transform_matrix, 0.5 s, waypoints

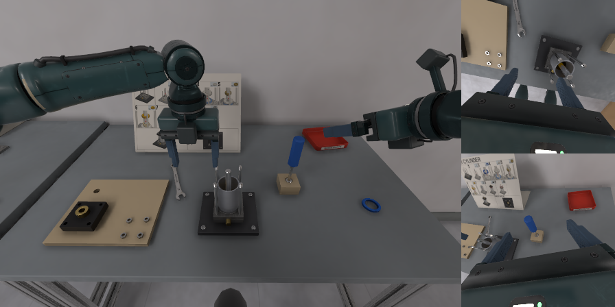R 484 -257 280, 77 27 -57, 34 -94 0, 110. L 466 80 201, 0 0 -100, -1 -100 0, 78. Base. Head 0 38. Camera 116 0 496, 79 0 -62, 0 -100 0
right matrix: 0.538 0.338 0.772 0.484 0.197 -0.941 0.275 -0.257 0.819 0.005 -0.573 0.280; gripper: 0.110
left matrix: 1.000 -0.006 -0.002 0.466 -0.006 -1.000 0.004 0.080 -0.002 -0.004 -1.000 0.201; gripper: 0.078
base: 0.000 0.000 0.000
head: 0.000 0.663

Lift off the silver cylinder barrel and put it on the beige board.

right matrix: 0.538 0.339 0.772 0.483 0.197 -0.941 0.276 -0.257 0.820 0.004 -0.573 0.280
left matrix: 1.000 -0.004 0.000 0.468 -0.004 -1.000 0.003 0.007 0.000 -0.003 -1.000 0.164; gripper: 0.076
head: 0.002 0.661
